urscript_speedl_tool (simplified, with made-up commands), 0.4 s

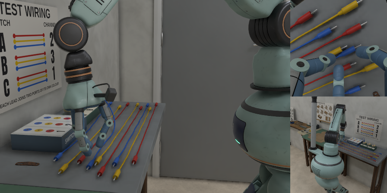R -121 258 655, 17 98 -5, -91 14 -39, 28, tips 0 -14 146, 33 20 147, -11 7 147. Base. Camera 308, 0 22 98, 100 0 0

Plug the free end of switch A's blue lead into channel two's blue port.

speedl(in_tool([-0.006, 0.018, 0.066, 0.01, -0.02, 0.02]), a=5)
rq_move(205)
set_thumb([0.000, 0.000, 0.000])
set_index([0.000, 0.000, 0.000])
set_middle([0.000, 0.000, 0.000])
set_base([0.000, 0.000, 0.000])
